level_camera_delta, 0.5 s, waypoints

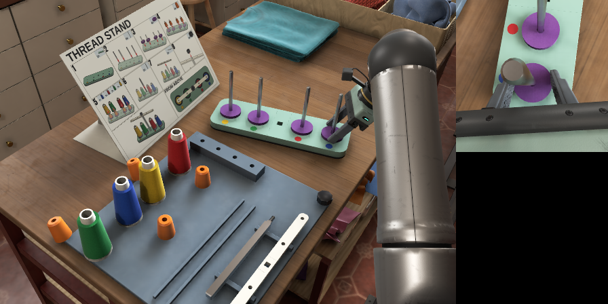R 281 722 859, -53 84 6, 11 0 99, 53. Base. Camera 762, 1 68 73, 100 -1 0

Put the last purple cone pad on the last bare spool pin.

R500500500500500500519 B500500500
